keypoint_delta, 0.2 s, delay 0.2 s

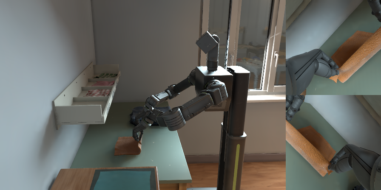R -36 761 1635, 0 100 0, -100 0 -7, 1, tips 12 31 105, 14 44 106, 3 44 105, -11 39 102, -23 40 92. L -46 762 1445, 1 100 0, 99 -1 -11, 0, tips 12 -30 106, 18 -43 106, 4 -44 105, -11 -39 102, -23 -40 92. Base. Camera 867, -1 31 95, 100 2 0

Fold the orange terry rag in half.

R463501502495500499504500500t503526489i502486494m500494497r500500500l500500500 L462500501496500502505500501t503474489i498515494m500505497r500499500l500500500 B500500500
